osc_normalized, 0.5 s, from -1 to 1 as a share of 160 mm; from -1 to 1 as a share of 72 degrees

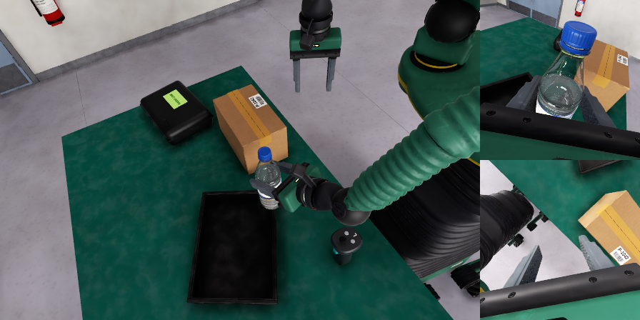R 407 -237 1146, 0 0 -100, 89 -46 0, 65. L 602 -118 1027, 35 -83 -43, -92 -39 1, 64. Camera 746 350 1696, -12 -62 -77, -93 35 -14

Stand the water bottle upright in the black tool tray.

[-0.003, -0.005, -0.002, 0.000, 0.000, 0.000, -0.19, 0.597, -0.002, -0.096, 0.001, -0.001, 0.134, -0.01]
